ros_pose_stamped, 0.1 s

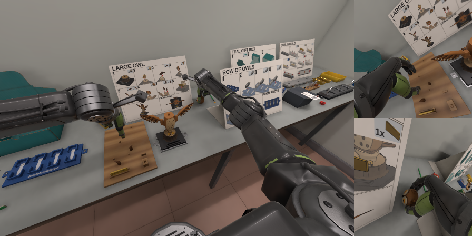R 689 -435 31, 0 0 -100, 67 -74 0, 47, tips 15 15 124, 24 76 125, 6 78 125, -9 40 60, -21 40 54. L 473 41 153, 0 -1 -100, -100 -9 0, 41, tips 15 -19 124, 24 -75 125, 6 -75 125, -10 -40 66, -21 -39 60. Base. Camera 101 -32 504, 68 -27 -68, -37 -93 0
right_pose: {position: {x: 0.6892, y: -0.4348, z: 0.0315}, orientation: {x: 0.933, y: 0.361, z: 0.002, w: 0.000}}
right_gripper: {position: 0.0473}
right_thumb: {thumb_x: 0.0151, thumb_y: 0.0147, thumb_z: 0.1244}
right_index: {index_x: 0.0241, index_y: 0.0764, index_z: 0.1253}
right_middle: {middle_x: 0.0064, middle_y: 0.0776, middle_z: 0.1251}
right_ring: {ring_x: -0.0095, ring_y: 0.0402, ring_z: 0.0598}
right_little: {little_x: -0.0211, little_y: 0.0398, little_z: 0.0541}
left_pose: {position: {x: 0.4726, y: 0.0413, z: 0.1526}, orientation: {x: 0.740, y: -0.673, z: 0.004, w: 0.001}}
left_gripper: {position: 0.0415}
left_thumb: {thumb_x: 0.0147, thumb_y: -0.0188, thumb_z: 0.1244}
left_index: {index_x: 0.0239, index_y: -0.0751, index_z: 0.1253}
left_middle: {middle_x: 0.0063, middle_y: -0.0755, middle_z: 0.1251}
left_ring: {ring_x: -0.0098, ring_y: -0.0402, ring_z: 0.0660}
left_little: {little_x: -0.0211, little_y: -0.0392, little_z: 0.0596}
base: {forward: 0.0000, left: 0.0000, turn_left: 0.000}

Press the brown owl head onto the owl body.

right_pose: {position: {x: 0.6861, y: -0.4308, z: 0.0647}, orientation: {x: 0.926, y: 0.377, z: 0.001, w: 0.000}}
right_gripper: {position: 0.0329}
right_thumb: {thumb_x: 0.0162, thumb_y: 0.0334, thumb_z: 0.1213}
right_index: {index_x: 0.0228, index_y: 0.0650, index_z: 0.1234}
right_middle: {middle_x: 0.0062, middle_y: 0.0682, middle_z: 0.1231}
right_ring: {ring_x: -0.0095, ring_y: 0.0412, ring_z: 0.0568}
right_little: {little_x: -0.0211, little_y: 0.0408, little_z: 0.0521}
left_pose: {position: {x: 0.4723, y: 0.0412, z: 0.1528}, orientation: {x: 0.740, y: -0.673, z: 0.004, w: 0.001}}
left_gripper: {position: 0.0417}
left_thumb: {thumb_x: 0.0149, thumb_y: -0.0190, thumb_z: 0.1244}
left_index: {index_x: 0.0239, index_y: -0.0744, index_z: 0.1253}
left_middle: {middle_x: 0.0063, middle_y: -0.0756, middle_z: 0.1251}
left_ring: {ring_x: -0.0098, ring_y: -0.0403, ring_z: 0.0661}
left_little: {little_x: -0.0216, little_y: -0.0394, little_z: 0.0593}
